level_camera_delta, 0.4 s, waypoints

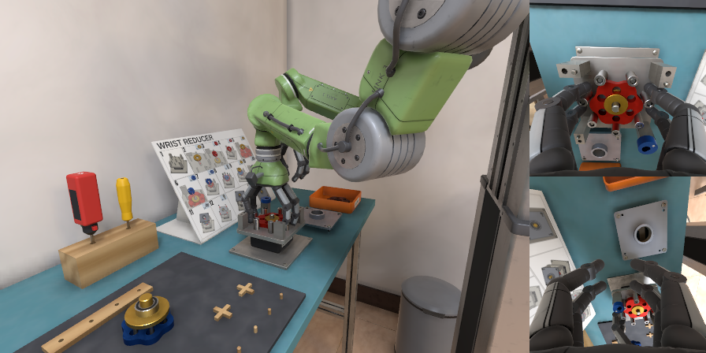R 73 207 812, 0 100 0, 76 0 -65, 36, tips 19 -26 146, 18 26 146, -18 26 147, -18 -26 146. L 7 278 651, 0 100 0, -86 1 50, 74, tips 19 44 147, 18 -45 147, -18 -56 147, -18 53 147. Base. Camera 350, 0 25 97, 100 2 0

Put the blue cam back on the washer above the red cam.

R500500500500500500501t500500500i500500500m500501500r500500500 L500500500500500500515t500508500i500492500m500499500r500501500
